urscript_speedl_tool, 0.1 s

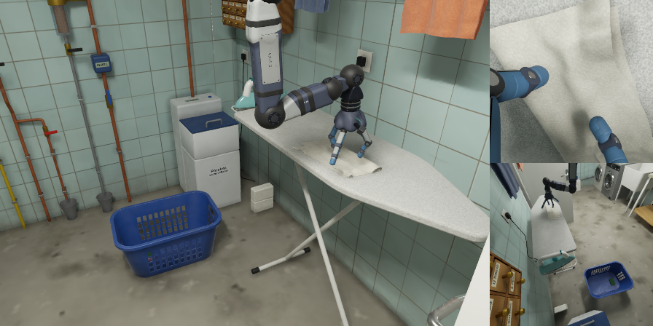R 332 533 1069, 8 100 1, -77 5 63, 60, tips 0 -39 146, 114 0 129, 0 38 146, -114 0 129. Base. Camera 1466, -1 47 88, 100 2 0

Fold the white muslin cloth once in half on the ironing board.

speedl(in_tool([-0.056, 0.214, 0.000, -0.09, -0.05, 0.47]), a=5)
rq_move(151)
set_thumb([0.000, 0.000, 0.000])
set_index([0.000, 0.000, 0.000])
set_middle([0.000, 0.000, 0.000])
set_ring([0.000, 0.000, 0.000])
set_base([0.000, 0.000, 0.00])
